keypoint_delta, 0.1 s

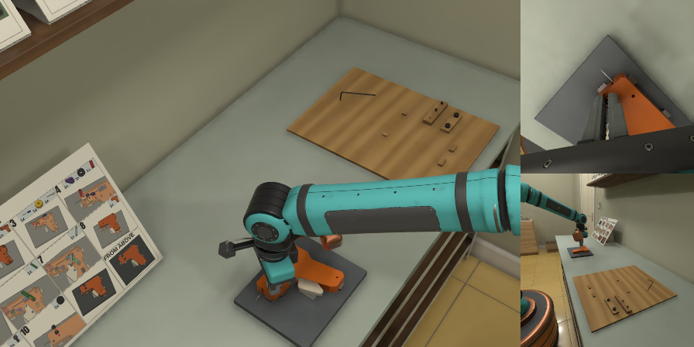R -11 1008 648, -1 100 -1, -32 1 95, 5. Camera 1060, -3 73 69, 100 4 0

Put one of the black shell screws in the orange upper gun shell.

R500500500490501505511501497
